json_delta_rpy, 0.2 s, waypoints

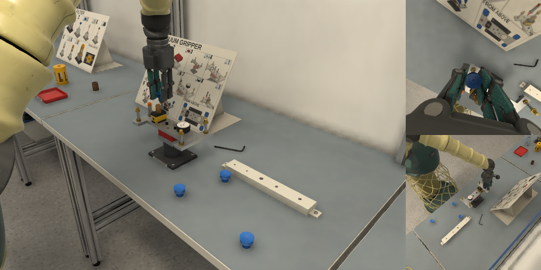R 745 -30 169, 0 0 -100, 0 -100 0, 28. Camera -61 -647 576, 76 44 -48, 50 -87 -1

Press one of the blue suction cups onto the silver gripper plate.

{"arm": {"position": {"x": 0.1, "y": -0.1, "z": -5.1}, "grip": 0.00}}
